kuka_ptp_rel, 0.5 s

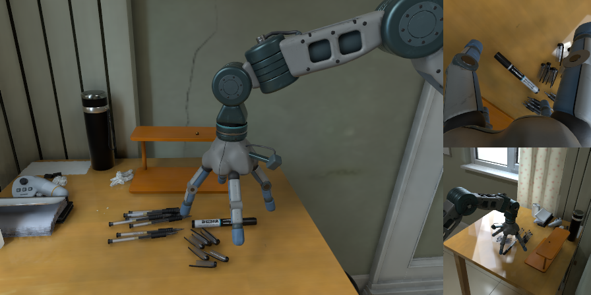R joints 1 -30 47 73 0 61 -16, 645 236 50, -1 0 -100, 69 72 0, 160, tips 0 -92 158, 120 0 141, 0 91 158, -110 0 149. Torso joints 505. Camera 316 686 422, 57 -72 -39, -78 -63 3

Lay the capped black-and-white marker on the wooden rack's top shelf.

PTP_REL {A1 -0.18, A2 0.15, A3 0.64, A4 -0.28, A5 0.00, A6 -0.36, A7 0.03}
SET_ring({ring_x -7.8, ring_y 0.0, ring_z -7.6})
